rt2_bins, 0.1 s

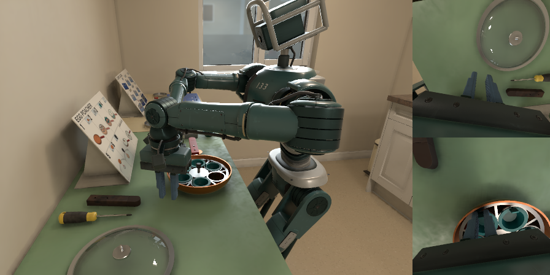R 425 78 49, 0 1 -100, 1 -100 -1, 13. L 441 329 147, 0 0 -100, 93 -36 0, 21. Base. Camera 420 859 514, -13 -91 -38, -99 14 0

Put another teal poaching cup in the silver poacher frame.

0 129 127 128 128 128 128 255 128 128 128 128 128 128 207 128 128 128
